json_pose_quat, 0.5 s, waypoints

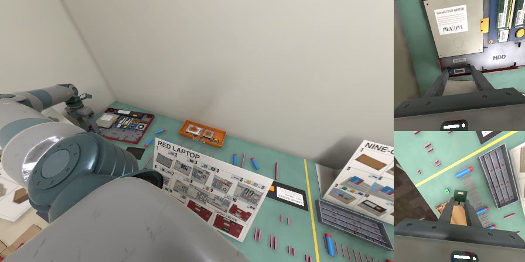R 402 -411 94, 0 0 -100, 95 -31 0, 32. L 107 918 35, -12 -6 -99, 47 -88 0, 69. Base. Head 40 49. Camera 112 52 658, 50 43 -75, 64 -76 0
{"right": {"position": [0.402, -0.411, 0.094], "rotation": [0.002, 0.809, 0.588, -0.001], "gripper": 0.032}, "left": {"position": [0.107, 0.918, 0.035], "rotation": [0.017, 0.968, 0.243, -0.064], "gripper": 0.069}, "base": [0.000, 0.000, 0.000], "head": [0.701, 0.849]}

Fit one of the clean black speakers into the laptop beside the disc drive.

{"right": {"rotation": [0.002, 0.809, 0.588, 0.000], "gripper": 0.000}, "left": {"position": [0.107, 0.918, 0.030], "rotation": [0.017, 0.968, 0.243, -0.066], "gripper": 0.059}}
